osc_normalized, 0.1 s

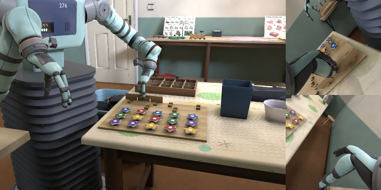R 419 -196 170, 0 0 -100, 100 0 0, 81, tips 13 -10 103, 18 89 104, 3 89 105. L 336 246 39, 0 0 -100, -42 91 0, 0, tips 13 -35 104, 18 -45 105, 4 -46 105. Base. Camera 936 -476 364, -61 73 -32, 77 64 0

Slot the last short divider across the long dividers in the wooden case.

[0.000, 0.000, 0.000, 0.000, 0.000, 0.000, -1.00, 0.000, 0.000, 0.000, 0.000, 0.000, 0.000, 0.000, 0.000, 0.000, 0.001, -0.001, 0.038, 0.000, 0.000, 0.000, 1.00, 0.000, 0.000, 0.000, 0.000, 0.000, 0.000, 0.000, 0.000, 0.000, 0.000, 0.000, 0.000]
